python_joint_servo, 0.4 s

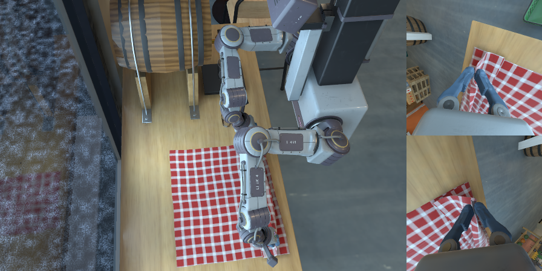R joints 103 0 73 100 63 -41 -76, 213 12 107, -53 0 -85, -85 0 53, 2. L joints 112 -3 -61 108 -48 -44 -109, 214 429 108, -53 0 -85, 85 0 -53, 2. Torso joints 527. Base. Camera 477 789 1391, -5 -52 -85, -100 9 0
right.servo_j([1.789, -0.003, 1.269, 1.754, 1.106, -0.712, -1.329])
right.gripper.move(0.002)
left.servo_j([1.955, -0.052, -1.073, 1.891, -0.830, -0.765, -1.897])
left.gripper.move(0.002)
torso.move(0.527)
base.move(0.000, 0.000, 0.000)

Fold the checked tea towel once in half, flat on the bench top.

right.servo_j([1.806, 0.002, 1.282, 1.762, 1.110, -0.728, -1.321])
right.gripper.move(0.000)
left.servo_j([1.975, -0.060, -1.086, 1.900, -0.832, -0.782, -1.905])
left.gripper.move(0.000)
torso.move(0.491)
